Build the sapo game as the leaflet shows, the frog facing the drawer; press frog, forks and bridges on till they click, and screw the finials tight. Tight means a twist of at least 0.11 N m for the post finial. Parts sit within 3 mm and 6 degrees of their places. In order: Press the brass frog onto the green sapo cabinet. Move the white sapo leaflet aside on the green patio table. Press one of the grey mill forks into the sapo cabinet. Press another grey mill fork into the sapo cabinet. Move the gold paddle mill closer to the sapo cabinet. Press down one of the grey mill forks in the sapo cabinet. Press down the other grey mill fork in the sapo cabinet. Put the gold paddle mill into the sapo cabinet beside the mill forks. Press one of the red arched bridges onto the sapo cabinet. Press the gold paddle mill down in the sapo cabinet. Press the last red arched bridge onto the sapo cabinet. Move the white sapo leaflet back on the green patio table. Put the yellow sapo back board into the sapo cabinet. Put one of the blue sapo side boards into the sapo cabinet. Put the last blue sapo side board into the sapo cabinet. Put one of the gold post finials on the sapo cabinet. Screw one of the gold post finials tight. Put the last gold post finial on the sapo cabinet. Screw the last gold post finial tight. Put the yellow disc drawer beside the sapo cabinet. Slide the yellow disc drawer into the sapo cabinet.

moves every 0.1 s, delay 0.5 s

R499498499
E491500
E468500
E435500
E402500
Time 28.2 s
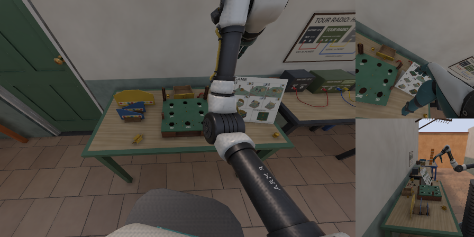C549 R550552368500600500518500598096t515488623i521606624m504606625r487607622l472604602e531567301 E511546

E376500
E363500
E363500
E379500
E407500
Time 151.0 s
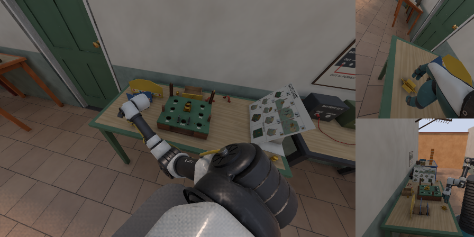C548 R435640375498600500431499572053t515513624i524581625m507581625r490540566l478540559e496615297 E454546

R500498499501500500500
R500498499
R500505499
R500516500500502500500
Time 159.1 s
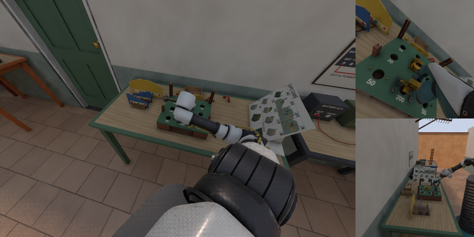C548 R514628375500600500526500597010t515531624i524557625m506556625r490542556l478542551e574598308 E454546

hold
R499499499500500500500
hold
hold
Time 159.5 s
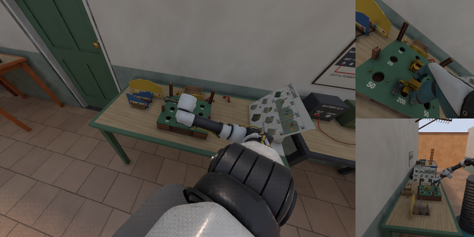C548 R514628376495600505527496596010t515531624i524557625m506556625r490542556l478542551e579594308 E454546

hold
R498499499
R498501499501499501500
R498503499
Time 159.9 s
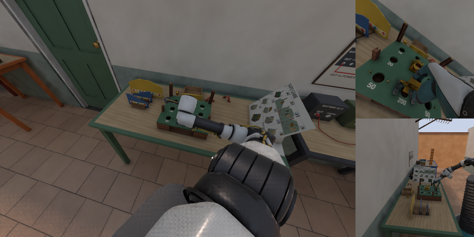C548 R514629376494600506527496596010t515531624i524557625m506556625r490542556l478542551e579593308 E454546

R498503499
R498504499
R499504499
R499504499
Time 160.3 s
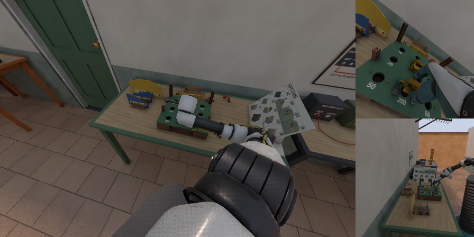C548 R514629376494600506527496596010t515531624i524557625m506556625r490542556l478542551e579594308 E454546

R499505499
R499505500
R498505500
R498504500
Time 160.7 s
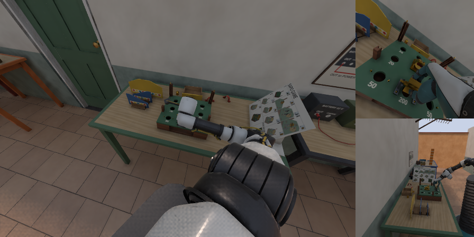C548 R513631376493600507526495596010t515531624i524557625m506556625r490542556l478542551e579596306 E454546

hold
R499498499
hold
hold
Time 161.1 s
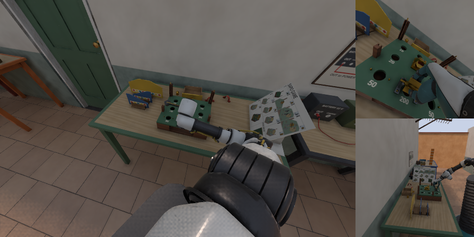C548 R514633376493600507527495596010t515531624i524557625m506556624r490542556l478542551e577600304 E454546

Rt501516495r499501500
hold
hold
R498487500
